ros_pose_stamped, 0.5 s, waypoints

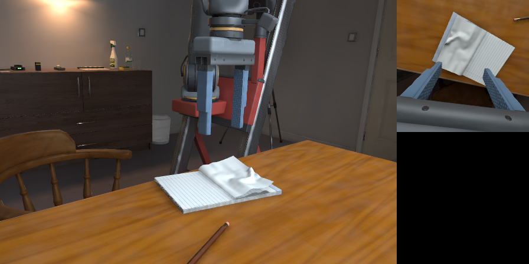R 501 548 121, 1 1 -100, 100 9 1, 88. Camera 950 1007 264, -63 -74 -24, -77 64 3
pose: {position: {x: 0.5010, y: 0.5482, z: 0.1213}, orientation: {x: 0.675, y: 0.738, z: 0.005, w: 0.001}}
gripper: {position: 0.0876}

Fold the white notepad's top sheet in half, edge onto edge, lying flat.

pose: {position: {x: 0.4643, y: 0.5353, z: 0.0624}, orientation: {x: 0.484, y: 0.875, z: 0.005, w: 0.000}}
gripper: {position: 0.0476}
